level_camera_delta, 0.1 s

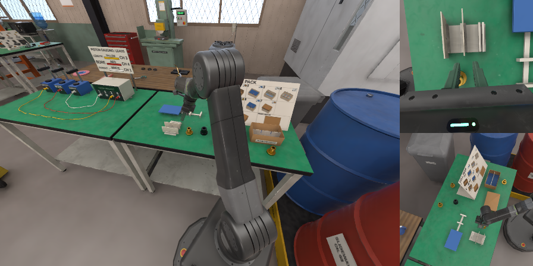R -105 497 677, -35 93 10, 18 -4 98, 24. Base. Camera 602, 0 68 73, 100 0 0

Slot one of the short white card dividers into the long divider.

R458517506498502504500
